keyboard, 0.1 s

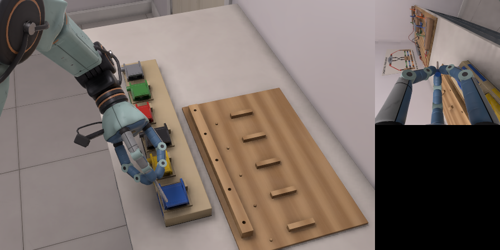R -67 654 489, 49 45 -75, 11 82 57, 7, tips 0 -11 146, 11 6 146, -9 6 146. Base. Camera 794, 0 73 69, 100 0 0

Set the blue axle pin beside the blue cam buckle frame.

> a1 f3 s4 k2 q3 l1 x7
